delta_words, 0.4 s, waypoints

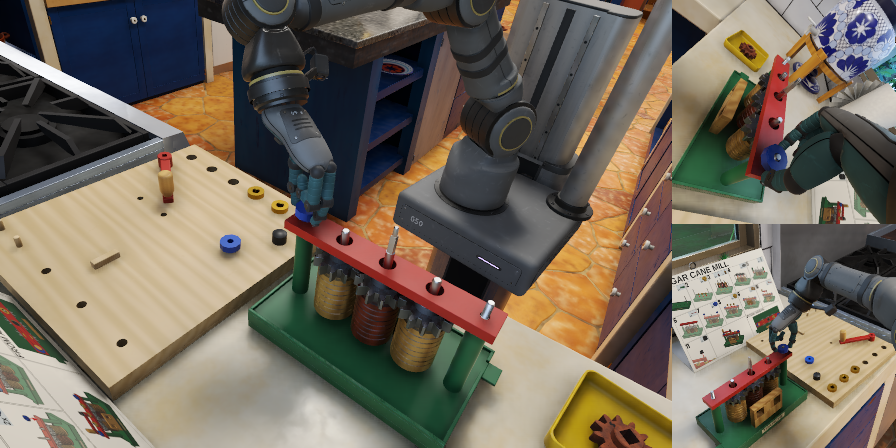R 1 308 428, 0 100 0, 54 0 -84, 18, tips 12 19 105, 12 61 105, 5 37 62. Base. Camera 471, 7 61 79, 99 -11 0

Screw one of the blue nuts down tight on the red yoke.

R right 0 close 7t482506499i517493500m500500500 B500500500
